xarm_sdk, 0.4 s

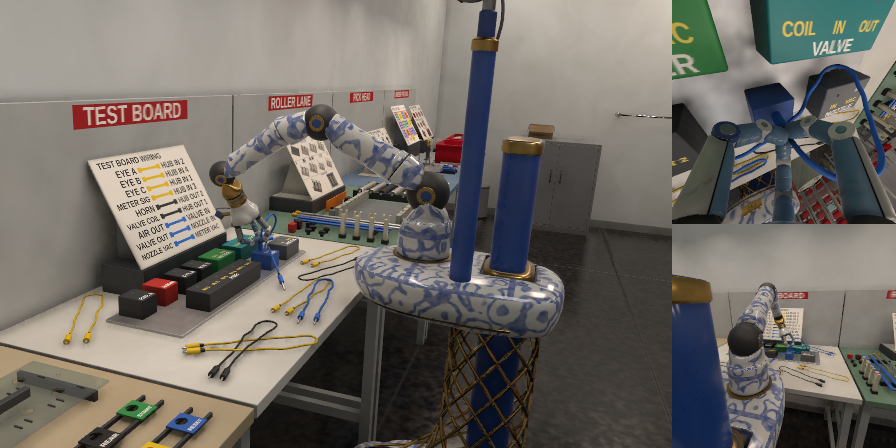R 569 -53 88, -27 -43 -86, -46 -73 51, 1, tips 0 -4 129, 8 5 136, -10 5 135. Base. Camera -202 1513 597, 31 -92 -25, -94 -33 5
arm.set_servo_cartesian([569.2, -52.6, 88.5, 149.6, -0.2, -32.1])
arm.set_gripper_position(3)
arm.move_thumb(0.0, -3.9, 129.0)
arm.move_index(8.4, 5.1, 136.0)
arm.move_middle(-10.0, 4.8, 135.3)
base.move(0.0, 0.0, 0.0)

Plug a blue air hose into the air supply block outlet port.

arm.set_servo_cartesian([569.4, -50.2, 84.0, 149.9, 0.1, -32.1])
arm.set_gripper_position(151)
arm.move_thumb(0.0, -19.9, 133.0)
arm.move_index(19.2, 10.4, 130.9)
arm.move_middle(-18.0, 11.2, 131.6)
base.move(-0.1, 0.1, 0.0)
